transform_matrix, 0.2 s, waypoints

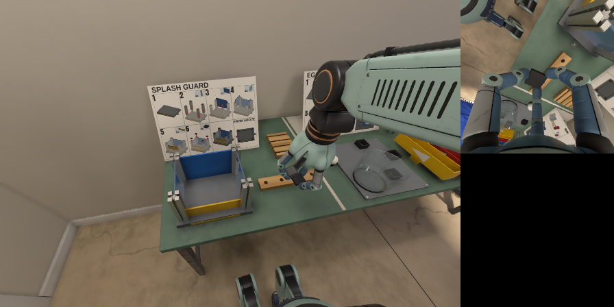R 276 -34 194, 0 0 -100, 100 7 0, 31, tips 0 -23 146, 21 12 146, -20 11 146. Base. Head -12 48. Camera 61 194 574, 65 -14 -74, -21 -98 0
matrix: -0.067 0.998 0.004 0.276 0.998 0.067 0.000 -0.034 -0.001 0.004 -1.000 0.194; gripper: 0.031; thumb: 0.000 -0.023 0.146; index: 0.021 0.012 0.146; middle: -0.020 0.011 0.146
base: 0.000 0.000 0.000
head: -0.208 0.838

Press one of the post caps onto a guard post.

matrix: -0.049 0.999 0.004 0.284 0.999 0.049 -0.001 -0.020 -0.001 0.004 -1.000 0.212; gripper: 0.016; thumb: 0.000 -0.014 0.142; index: 0.008 0.005 0.140; middle: -0.007 0.004 0.141
head: -0.205 0.838
